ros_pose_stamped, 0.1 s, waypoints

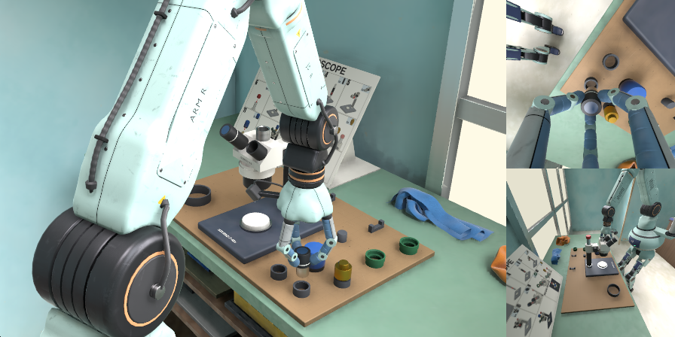R 408 -2 96, 0 0 -100, 98 -20 0, 24, tips 0 -19 145, 18 10 146, -18 10 146. Base. Camera -373 -405 701, 75 49 -44, 55 -84 1
pose: {position: {x: 0.4085, y: -0.0022, z: 0.0959}, orientation: {x: -0.773, y: -0.634, z: 0.002, w: 0.001}}
gripper: {position: 0.0238}
thumb: {thumb_x: 0.0000, thumb_y: -0.0186, thumb_z: 0.1453}
index: {index_x: 0.0178, index_y: 0.0102, index_z: 0.1455}
middle: {middle_x: -0.0179, middle_y: 0.0100, middle_z: 0.1458}
base: {forward: 0.0000, left: 0.0000, turn_left: 0.000}

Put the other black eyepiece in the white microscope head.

pose: {position: {x: 0.4137, y: 0.0319, z: 0.1328}, orientation: {x: -0.784, y: -0.617, z: -0.045, w: -0.052}}
gripper: {position: 0.0090}
thumb: {thumb_x: 0.0000, thumb_y: -0.0064, thumb_z: 0.1399}
index: {index_x: -0.0010, index_y: 0.0003, index_z: 0.1356}
middle: {middle_x: 0.0019, middle_y: -0.0008, middle_z: 0.1349}
